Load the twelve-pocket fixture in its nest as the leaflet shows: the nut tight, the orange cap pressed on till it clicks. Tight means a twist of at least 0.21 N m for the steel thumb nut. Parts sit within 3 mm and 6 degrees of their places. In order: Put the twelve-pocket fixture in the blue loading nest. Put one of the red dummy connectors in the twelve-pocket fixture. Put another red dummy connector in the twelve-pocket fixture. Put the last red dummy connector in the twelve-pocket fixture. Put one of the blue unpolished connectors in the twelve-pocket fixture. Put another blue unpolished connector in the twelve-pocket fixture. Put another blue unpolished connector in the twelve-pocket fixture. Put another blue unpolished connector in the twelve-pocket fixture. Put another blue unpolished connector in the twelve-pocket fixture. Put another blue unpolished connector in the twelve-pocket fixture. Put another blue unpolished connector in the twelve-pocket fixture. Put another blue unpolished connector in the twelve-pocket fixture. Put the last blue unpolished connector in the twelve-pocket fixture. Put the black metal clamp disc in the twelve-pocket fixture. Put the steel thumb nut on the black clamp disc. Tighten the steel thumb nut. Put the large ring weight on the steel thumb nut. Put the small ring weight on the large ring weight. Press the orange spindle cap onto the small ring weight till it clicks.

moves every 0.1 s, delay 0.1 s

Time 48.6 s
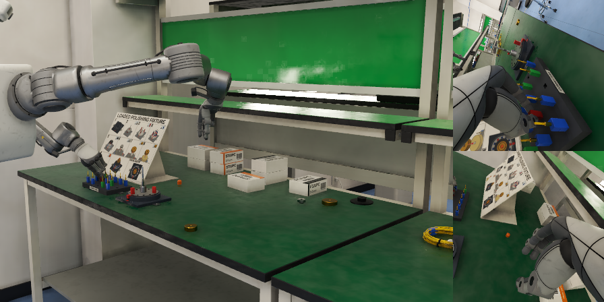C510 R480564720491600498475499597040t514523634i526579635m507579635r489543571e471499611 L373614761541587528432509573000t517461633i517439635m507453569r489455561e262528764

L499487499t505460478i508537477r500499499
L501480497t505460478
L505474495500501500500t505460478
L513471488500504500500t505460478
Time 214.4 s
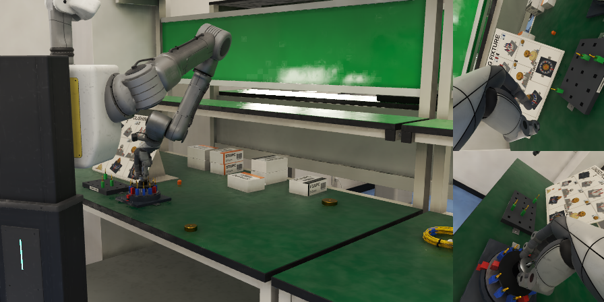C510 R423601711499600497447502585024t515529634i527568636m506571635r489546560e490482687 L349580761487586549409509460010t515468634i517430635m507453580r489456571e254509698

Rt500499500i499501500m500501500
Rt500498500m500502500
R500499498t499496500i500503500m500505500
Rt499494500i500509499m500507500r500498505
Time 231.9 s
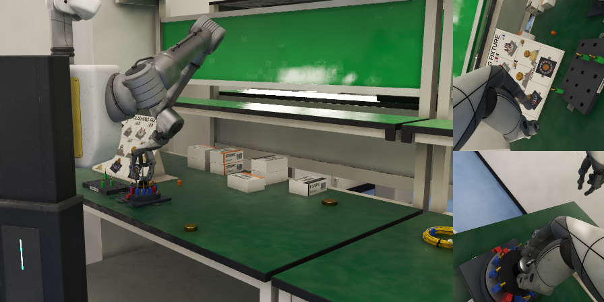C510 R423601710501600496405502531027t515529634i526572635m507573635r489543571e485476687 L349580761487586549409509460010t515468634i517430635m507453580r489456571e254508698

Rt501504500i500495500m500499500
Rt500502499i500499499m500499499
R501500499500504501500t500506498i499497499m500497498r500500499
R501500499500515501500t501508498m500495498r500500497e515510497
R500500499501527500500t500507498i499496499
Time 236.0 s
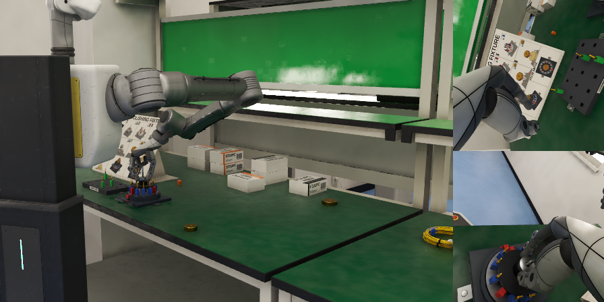C510 R423602710502600496400502508022t515531634i526569635m506570635r488547560e517519673 L349580760487586549409509460010t515468634i517430635m507453580r489456571e254509698

R497501497501529500500t499510498e451419531
R497500496500523501500t499510498
R500498497500520500500t499512498i499497500m501498500e423431531
R500497498501518500500t499513497i499498500e458468515
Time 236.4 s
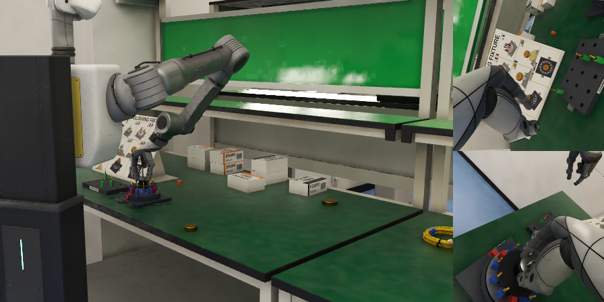C510 R423602710499600495413501549022t515530634i525567634m506569635r488547560e499488683 L350580761487586549409509460010t515468634i517430635m507453580r489456571e254509699

R501498499502518499500t499513496e493498503
R503500498502516499500t499513496m500497499e508508499
R503500498501509499500t499513497
Rt498510497i499495498
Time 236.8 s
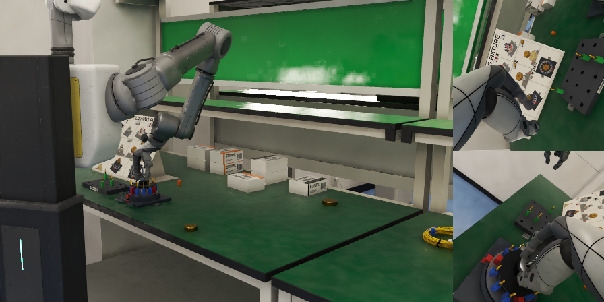C510 R423602711498600496427502569023t515530634i525568635m507570636r488547560e491482686 L349580760487586549409509460010t515468634i517430635m507453580r489456571e254508699

Rt498509498i499494498m500495498
Rt498507498i499496499m500496498
Rt498507498i500497499m500497499
Rt498507498e503503499
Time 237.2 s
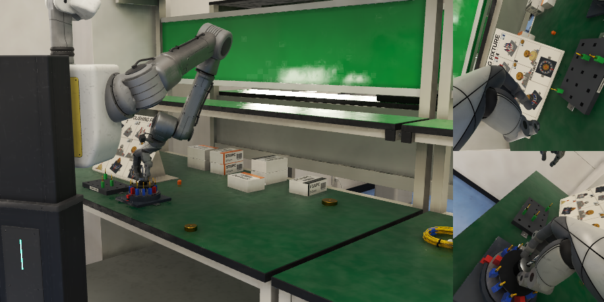C510 R423602711499600496431502572023t515531634i525569635m507570635r488547560e491482686 L349581761487587548409509460010t515468634i517430635m507453580r489456571e254509698

R500499499500508500500t498507498e501504501
R500500499500519500500t498506498m500497499e497505504
R501500498501518500500t499503500i500499500m500499500e497505504
R501499498501509499500t500501500i500501500m500501500e501505501
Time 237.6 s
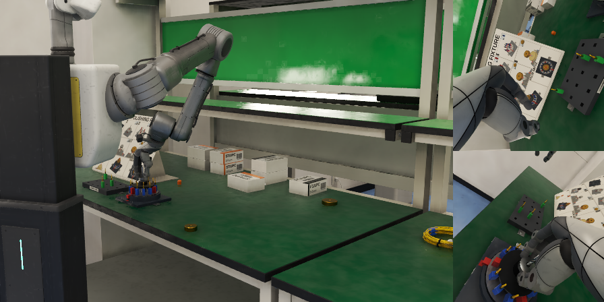C510 R423602711498600496441502580023t515530634i526569635m507570635r488547560e491483687 L349580761487586549409509460010t515468634i517430635m507453580r489456571e254508699

Rt500499500
Ri500501500m500501500
Rt500499500i500501500m500501500
Rt500498500i500502500m500502500
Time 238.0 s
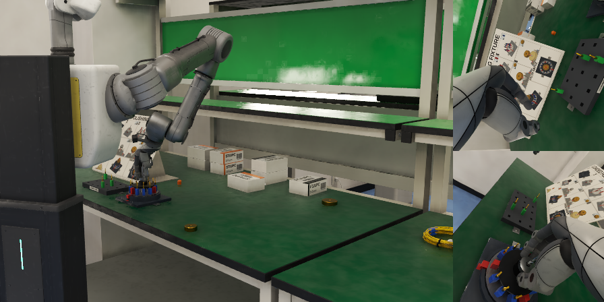C510 R424602711498600497447502585026t515529634i526571635m507572636r488547560e491484687 L349580761487586549409509460010t515468634i517430635m507453580r489456571e254509698

Rt499495500i499506500m500506500r500499502
Rt499494500i499507500r500498505
Rr500499506
Rr501499506
Rr501499505
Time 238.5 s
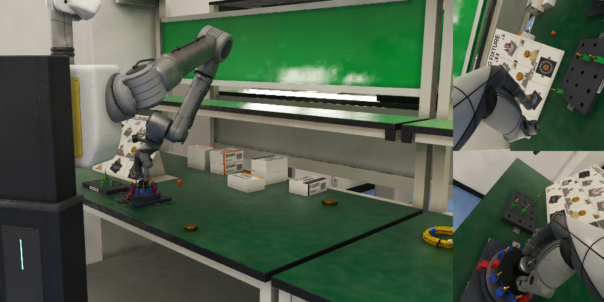C510 R424602711498600497447502585038t514523634i525578635m507578636r488545565e491484687 L349580761487586549409509460010t515468634i517430635m507453580r489456571e254509698

Rr500498504
Rr500499503
hold
hold
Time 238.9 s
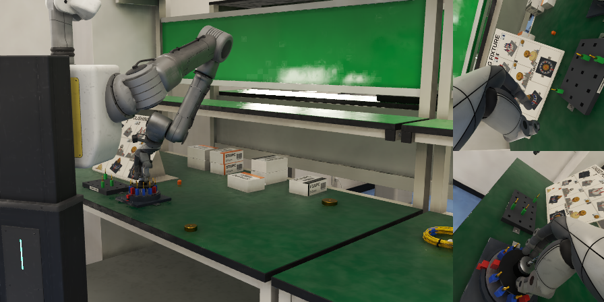C510 R423602711498600497447502585039t514523634i525578635m507578636r489543571e491484687 L349580761487586549409509460010t515468634i517430635m507453580r489456571e254509698

hold
R500499499500490501500
R500499499500477501500
R500499499500462501500
R501500499500451500500
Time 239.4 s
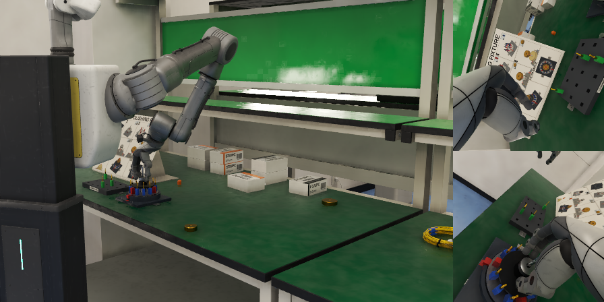C510 R423602710499600497430501571039t514523634i525578635m507578636r489544571e495485685 L349580760487586549409509460010t515468634i517430635m507453580r489456571e254509698

R504500500500446499500
R505500501500445500500
R503499501499444501500
R501499500499444501500
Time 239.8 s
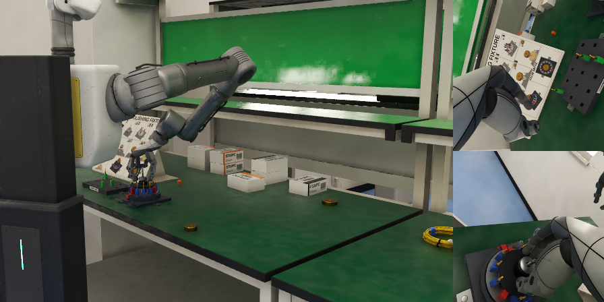C510 R423602710502600498401502510039t514523634i525578635m507578636r489544571e510502679 L349580760487586549409509460010t515468634i517430635m507453580r489456571e254509698

R499499500499444500500
R499499500499444500500
R499499500499444500500
R499499500500444499500
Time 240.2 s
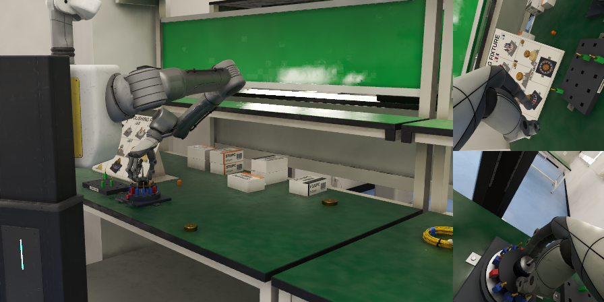C510 R423602709503600499424501435039t514523634i525578635m507578636r489544571e501513687 L349580761487586549409509460010t515468634i517430635m507453580r489456571e254509698

R499499499500444499500
R499498499500444499500e450493524
R500499499500444499500
R500499499500443498500
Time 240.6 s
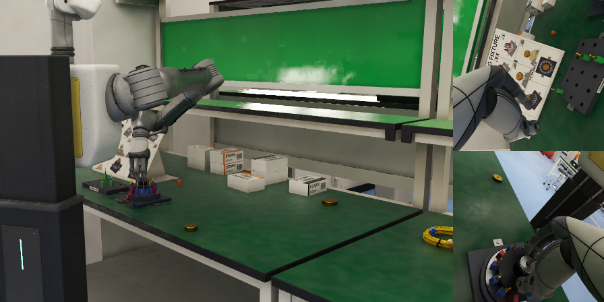C510 R424602709501600502506502400039t514523634i525578635m507578636r489544571e483512698 L349580761487586548409509460010t515468634i517430635m507453580r489456571e254508698

R500499498501443498500
R499498498501444499500e463480508
R499499498500444499500
R500499498500444499500
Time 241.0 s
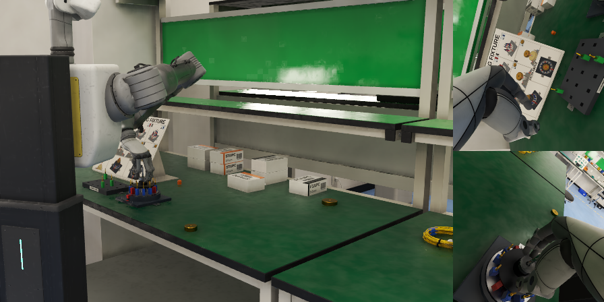C510 R424602709500600504577502436039t514523634i525578635m507578636r489544571e467506703 L349581761487586548409509460010t515468634i517430635m507453580r489456571e254508699

R501499498500444499500
R501499498501444499500
R501499498501444499500e486475497
R500499498500444500500
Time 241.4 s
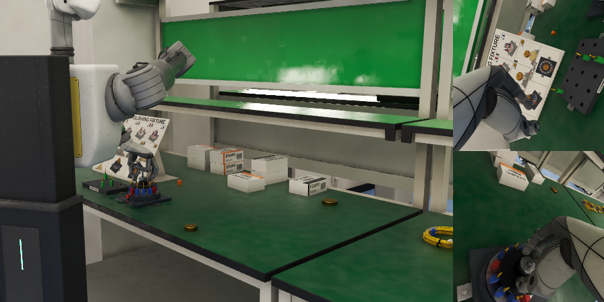C510 R425602710498600503600502502039t514523634i525578635m507578636r489544571e459497703 L349580761487586549409509460010t515468634i517430635m507453580r489456571e254509699

R500498498500444500500
R501498499501444500500
R502498499501444500500e509476490
R501499498500444500500
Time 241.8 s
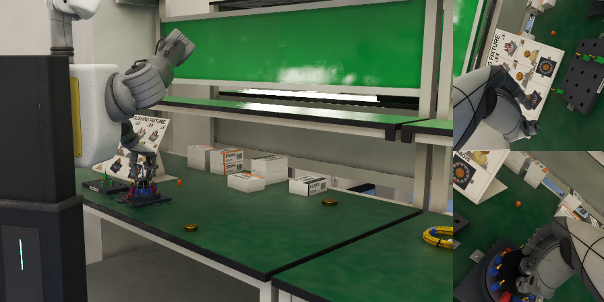C510 R425602711496600500559502581039t514523634i525578635m507578636r489544571e458487700 L349580761487586548409509460010t515468634i517430635m507453580r489456571e254509699

R500499498500444500500
R501498498500444501500e545489483
R501498497500444501500e567501478
R502499497500443501500e570507475
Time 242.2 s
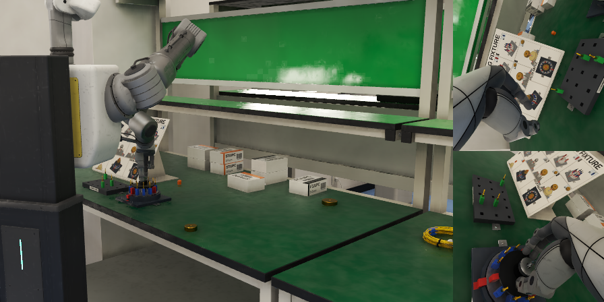C510 R423602711498600497481503598039t514523634i525578635m507578636r489544571e469479695 L349580761487587549409509460010t515468634i517430635m507453580r489456571e254509699

R503499499501444501500e552505477
R502499499501444502500e524498486
R500499500500444502500
R500498500499444501500e468487511
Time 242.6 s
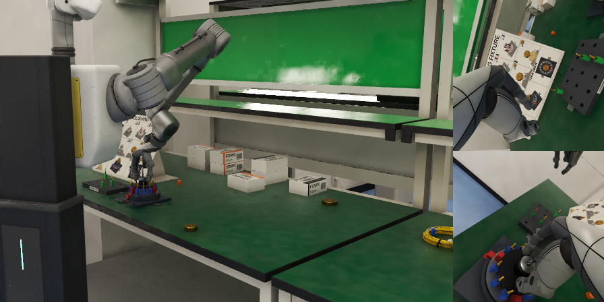C510 R423602710500600497421502562039t514523634i525578635m507578636r489544571e488479687 L350580760487586549409509460010t515468634i517430635m507453580r489456571e254509698

R501499500499444500500e447489519
R499497502500444501500e433493521
R501498500499450501500e438499518
R501499499499460500500e449504514
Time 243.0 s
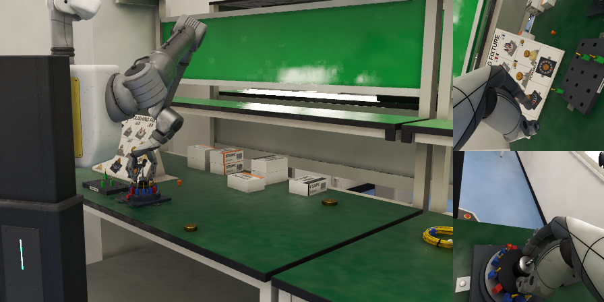C510 R423602710502600498403502475039t514523634i525578635m507578636r489544571e470474693 L349581761487586548409509460010t515468634i517430635m507453580r489456571e254509698

R501500499499475500500e465504509
R501500499499489499500
hold
R501499499500500500500
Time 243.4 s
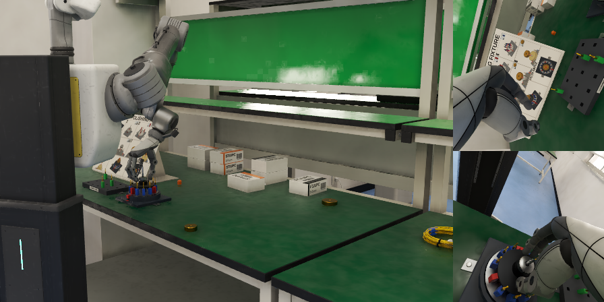C510 R423602710503600498415501447039t514523634i525578635m507578636r489544571e455475696 L349580761487586549409509460010t515468634i517430635m507453580r489456571e254508699

hold
Rt500501500i500501500m499499499
R500499498t501504500i500497500m499495499
Rt501505500m500495500
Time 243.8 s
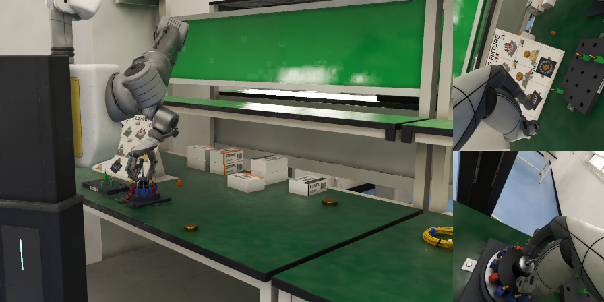C510 R423602710503600498415501447039t514523634i525579635m507578635r489544571e455475696 L349580760487586549409509460010t515468634i517430635m507453580r489456571e254508699

R500499498i500496500
Rt501504500i500496500m500496500
Ri500496500m500495500
Rt501503500i500496500m500495500
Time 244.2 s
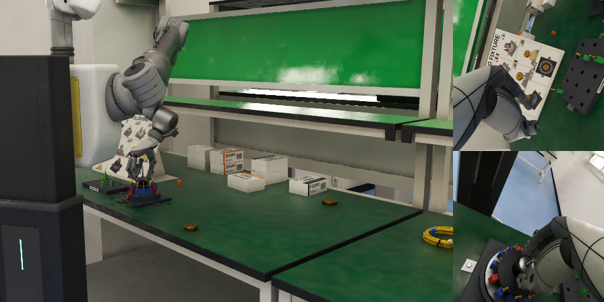C510 R423602709503600498415501447028t515528634i525573635m507572635r489544571e455475696 L349580761487586548409509460010t515468634i517430635m507453580r489456571e254508699

Rt500499500i500496500m500501500
Ri500496500
R501500499500509500500i500496500
R501500499500520500500t500504500i500500499m500497500
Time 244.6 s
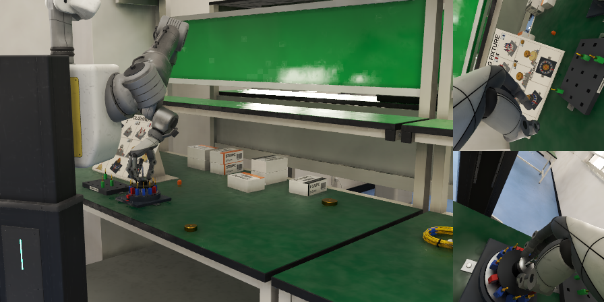C510 R423602709503600498415501447027t515528634i525570635m507572635r489544571e455475696 L349580761487586549409509460010t515468634i517430635m507453580r489456571e254508699

R501500499500532500500t501508499i500498499m500495499r500500498
R501500498501541500500t501510498i499497499m500494498r500500497
R501499498501545501500t501510497i499495499r500500497
R500499498501547501500t501510497r500500497
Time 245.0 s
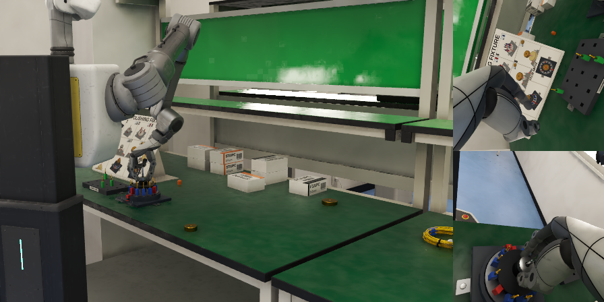C510 R423602710503600497401502487023t515530634i526569635m507569635r489544569e465473694 L349580761487586548409509460010t515468634i517430635m507453580r489456571e254509699

R499499498500547501500t500510498r500500497
R499499497500545501500t501511497r500500497
R500499496500545501500t501511497r500501497e590582466
R502499497500546500500t501512497i500499500m500498500r500501497
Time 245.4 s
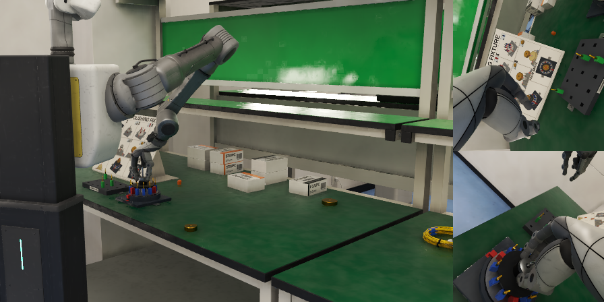C510 R423602710500600496419503559022t515530634i525568635m507569635r489544565e495485685 L349580761487587548409509460010t515468634i517430635m507453580r489456571e254508699

R501498498501547501500t500510498i499497499m500496499r500501497
R499498499502548501500t500508498i499495499m500494498r500501497
R499499500502548500500t500507498e485541519
R499499500501547500500t500508498r500501499
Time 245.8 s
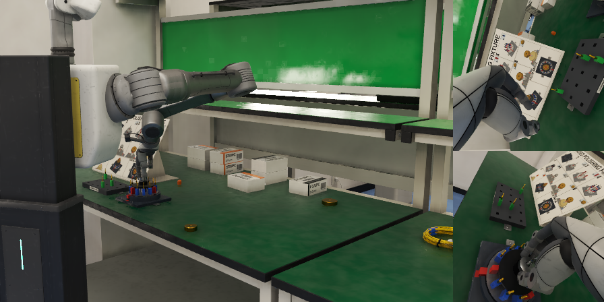C510 R424602711498600496467503594022t516532634i526570635m507571635r489545562e511513679 L349580760487586549409509460010t515468634i517430635m507453580r489456571e254508698

R499499499501547499500t500508498r500501499
R499499499501547499500t500509498
R498499499501547499500t500509498e458519527
R498500498500548499500t500509498e452499529
